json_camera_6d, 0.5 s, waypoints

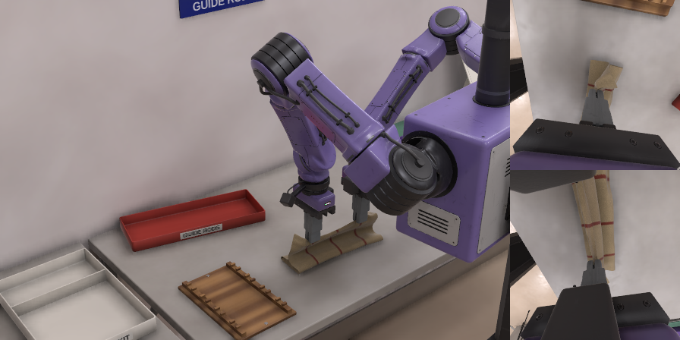R 251 110 1805, 1 88 47, -57 -38 73, 2. L 133 150 1735, 2 88 47, -57 -37 73, 2. Base. Camera 1815, -2 -89 -46
{"right": {"position": [0.251, 0.110, 1.805], "rotation": [-0.820, 0.277, -0.502, -0.573, -0.378, 0.727], "gripper": 0.002}, "left": {"position": [0.133, 0.150, 1.735], "rotation": [-0.819, 0.282, -0.500, -0.574, -0.375, 0.728], "gripper": 0.002}, "base": [0.000, 0.000, 0.000]}

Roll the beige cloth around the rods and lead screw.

{"right": {"position": [0.282, 0.136, 1.765], "rotation": [-0.834, 0.268, -0.482, -0.552, -0.379, 0.743], "gripper": 0.002}, "left": {"position": [0.160, 0.175, 1.697], "rotation": [-0.835, 0.273, -0.479, -0.551, -0.377, 0.745], "gripper": 0.003}, "base": [0.000, 0.000, 0.000]}
